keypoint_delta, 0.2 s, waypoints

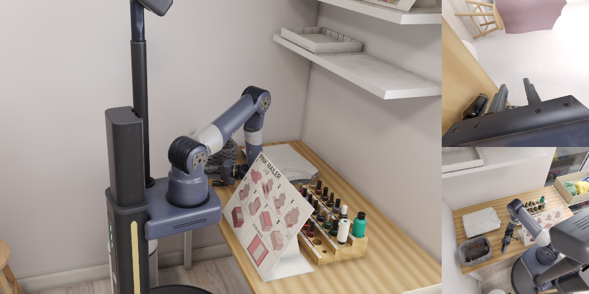R -19 959 1710, -94 21 28, -27 -94 -19, 36. Base. Camera 1034, 2 44 90, 100 -4 0

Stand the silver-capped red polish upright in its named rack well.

R498502498500497503499498501 B500500500
